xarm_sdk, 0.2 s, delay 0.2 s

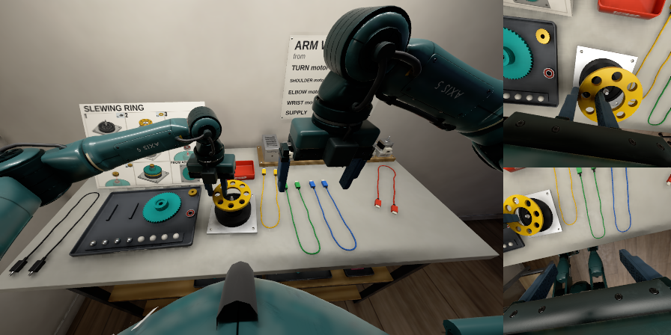R 327 -133 255, 0 0 -100, 0 -100 0, 110. L 441 75 111, 0 0 -100, -9 -100 0, 30. Base. Camera 113 -5 488, 75 -4 -66, -6 -100 0
right.set_servo_cartesian([326.5, -132.5, 255.4, 180.0, 0.0, 0.0])
right.set_gripper_position(850)
left.set_servo_cartesian([441.4, 74.8, 110.5, 179.9, 0.3, -5.2])
left.set_gripper_position(232)
base.move(0.0, 0.0, 0.0)

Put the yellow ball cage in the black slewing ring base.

left.set_servo_cartesian([444.8, 76.4, 83.0, 179.9, 0.3, -5.2])
left.set_gripper_position(152)
base.move(-0.1, 0.0, 0.0)
